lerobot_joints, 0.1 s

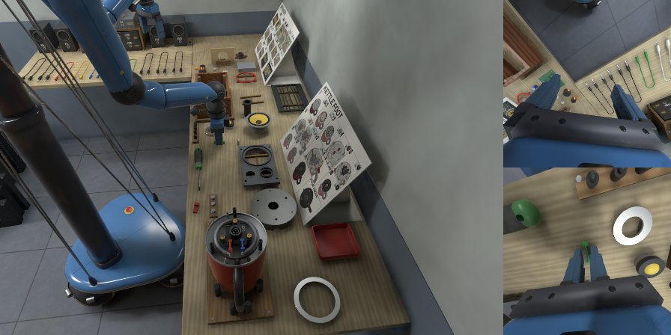R joints 3 3 70 0 -73 38, 430 -235 19, 0 0 -100, 66 75 0, 16. L joints 12 18 97 0 -114 -3, 520 309 270, 0 0 -100, -16 99 0, 94. Torso joints 827. Base. Camera -160 -1035 841, 49 51 -70, 72 -69 0
{"right_j1.pos": 3.3, "right_j2.pos": 3.3, "right_j3.pos": 69.7, "right_j4.pos": 0.3, "right_j5.pos": -73.0, "right_j6.pos": 37.6, "right_grip.pos": 17, "left_j1.pos": 12.0, "left_j2.pos": 17.7, "left_j3.pos": 96.6, "left_j4.pos": 0.0, "left_j5.pos": -114.4, "left_j6.pos": -2.8, "left_grip.pos": 100, "t1.pos": 826.6, "forward.pos": 0.0, "left.pos": 0.0, "turn_left.pos": 0.0}

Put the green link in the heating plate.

{"right_j1.pos": 3.3, "right_j2.pos": 3.3, "right_j3.pos": 69.6, "right_j4.pos": 0.3, "right_j5.pos": -72.9, "right_j6.pos": 37.6, "right_grip.pos": 0, "left_j1.pos": 12.0, "left_j2.pos": 17.7, "left_j3.pos": 96.6, "left_j4.pos": 0.0, "left_j5.pos": -114.4, "left_j6.pos": -2.8, "left_grip.pos": 100, "t1.pos": 826.6, "forward.pos": -0.1, "left.pos": 0.0, "turn_left.pos": 0.0}
